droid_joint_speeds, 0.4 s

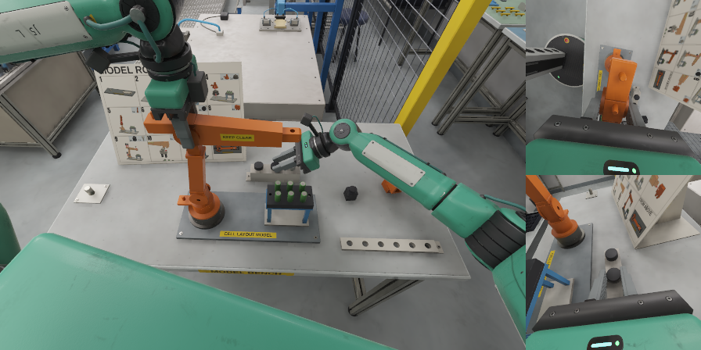R joints 60 16 -75 75 109 -56 -65, 593 120 68, -21 79 -58, 97 26 0, 26. L joints 108 61 -87 130 -72 98 -4, 414 250 313, 0 0 -100, 97 25 0, 40. Torso joints 659. Base. Head 17 52. Camera 128 23 623, 59 18 -79, 29 -96 0

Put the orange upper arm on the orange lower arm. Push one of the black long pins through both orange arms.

[0.00, 0.00, 0.00, 0.00, 0.00, 0.00, 0.00, 1.00, -0.07, 0.02, -0.03, 0.04, -0.09, -0.05, 0.01, 0.73, 0.000, 0.000, 0.000, 0.000, 0.00, 0.00]
